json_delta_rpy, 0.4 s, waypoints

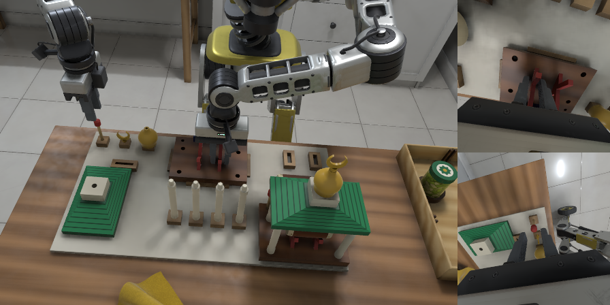R 329 -376 123, 0 0 -100, -100 0 0, 29. L 380 -82 46, 0 0 -100, 0 -100 0, 20. Base. Camera 925 -79 701, -65 2 -76, -4 100 6

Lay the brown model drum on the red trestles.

{"left": {"position": {"x": -0.2, "y": 1.4, "z": 27.0}, "grip": 0.23}, "base": {"forward": -0.2, "left": 0.0, "turn_left": 0.0}}
